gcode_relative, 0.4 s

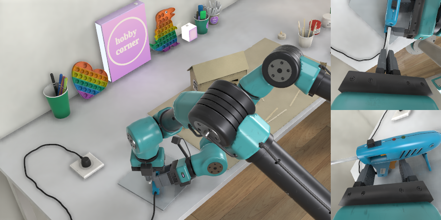R 684 223 46, 65 70 -29, 54 -70 -46, 61. L 644 290 149, 8 -10 -99, -78 -62 0, 5. Camera -161 956 1278, 56 -52 -65, -73 -68 -8

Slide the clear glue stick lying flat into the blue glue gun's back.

T1 G91 G1 X-0.1 Y0.0 Z0.0
T2 G91 G1 X3.0 Y-3.6 Z-1.3 A0.0 B0.0 C0.0 S0.4
